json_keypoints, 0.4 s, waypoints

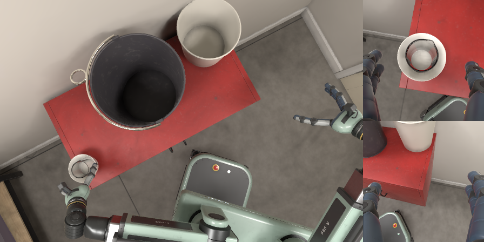R 590 -27 1211, 38 66 -65, 87 -50 0, 126, tips 0 -75 146, 12 74 147, -12 74 147. L 82 701 1049, 34 42 -84, 79 -62 1, 126, tips 0 74 146, 12 -70 148, -12 -70 147. Camera 357 382 2025, 5 0 -100, 29 -96 2
{"right": {"points": [544.4, -105.5, 1289.5, 526.6, 9.6, 1211.0, 653.2, -63.4, 1211.2], "thumb": [0.0, -74.9, 145.6], "index": [11.5, 73.6, 146.7], "middle": [-11.5, 73.6, 146.7]}, "left": {"points": [40.8, 650.6, 1150.5, 139.0, 655.6, 1050.2, 24.3, 746.0, 1048.7], "thumb": [0.0, 74.1, 145.9], "index": [11.5, -69.8, 147.6], "middle": [-11.5, -69.8, 147.4]}}

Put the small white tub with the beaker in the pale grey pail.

{"right": {"points": [544.8, -105.9, 1289.4, 526.9, 9.3, 1211.0, 653.4, -63.8, 1210.9]}, "left": {"points": [49.2, 650.9, 1133.1, 139.3, 652.5, 1025.3, 19.4, 736.1, 1025.4], "thumb": [0.0, 75.3, 145.8], "index": [11.5, -73.8, 146.4], "middle": [-11.5, -73.8, 146.5]}}
